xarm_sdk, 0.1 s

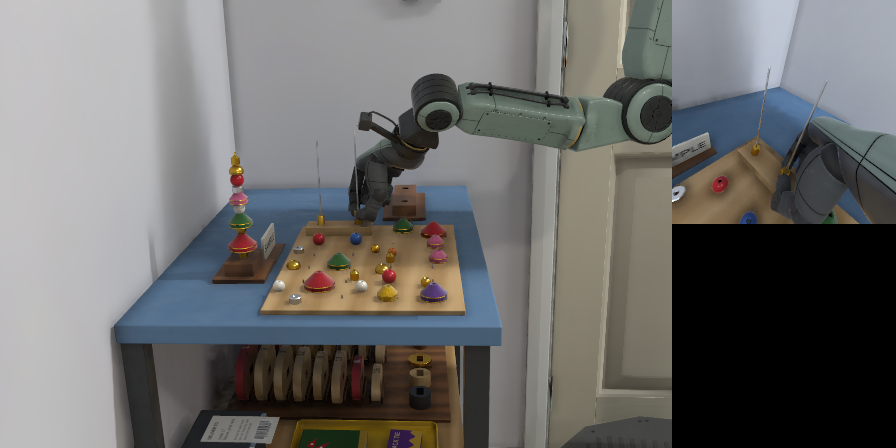R 591 114 791, 30 17 -94, 50 -87 0, 0, tips 22 41 128, 24 69 130, 8 52 84, -13 48 74. Base. Camera 276 1308 1155, 27 -92 -29, -96 -27 -4
arm.set_servo_cartesian([590.9, 113.9, 791.0, 179.9, -20.0, 29.9])
arm.set_gripper_position(3)
arm.move_thumb(22.1, 40.8, 127.9)
arm.move_index(24.4, 68.7, 130.1)
arm.move_middle(8.0, 52.0, 84.1)
arm.move_ring(-13.4, 48.4, 74.4)
base.move(0.0, 0.0, 0.0)

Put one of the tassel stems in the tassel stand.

arm.set_servo_cartesian([590.9, 114.0, 806.9, 179.9, -19.9, 29.8])
arm.set_gripper_position(0)
arm.move_thumb(22.4, 43.8, 126.7)
arm.move_index(25.4, 65.8, 129.1)
arm.move_middle(8.0, 52.0, 80.1)
arm.move_ring(-13.4, 49.4, 71.5)
base.move(0.1, 0.0, 0.0)
